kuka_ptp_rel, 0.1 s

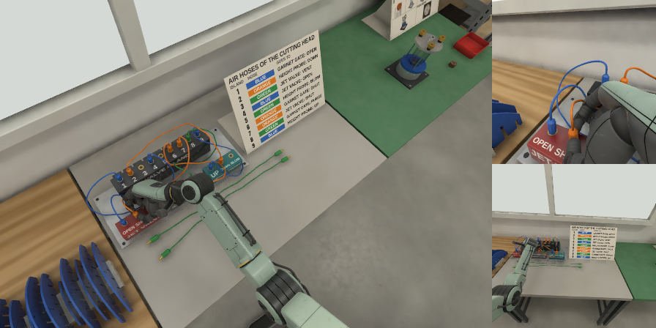R joints -8 37 66 37 -66 0, 771 270 49, -13 58 -81, 96 28 5, 1, tips 21 41 129, 26 68 131, 8 54 76, -13 52 67. Torso joints 614. Base. Camera 384 187 948, 36 -30 -88, -52 -85 7

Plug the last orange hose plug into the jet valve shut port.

PTP_REL {A1 0.16, A2 0.01, A3 1.10, A4 -0.17, A5 -0.93, A6 0.56}
GRIP(0.0)
SET_thumb({thumb_x -1.1, thumb_y -12.5, thumb_z 4.5})
SET_index({index_x -1.7, index_y 13.7, index_z 4.6})
SET_middle({middle_x 0.0, middle_y 0.0, middle_z 3.6})
SET_ring({ring_x 0.0, ring_y -0.5, ring_z 3.5})
